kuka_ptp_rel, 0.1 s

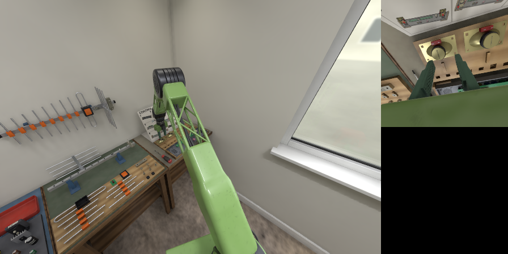R joints -10 51 87 0 42 -23, 952 159 50, 0 0 -100, 55 -84 0, 46. Torso joints 615. Base. Camera 25 170 760, 79 -23 -56, -28 -96 0

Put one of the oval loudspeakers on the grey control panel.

PTP_REL {A1 -0.27, A2 0.28, A3 -0.31, A4 0.00, A5 0.03, A6 0.27}
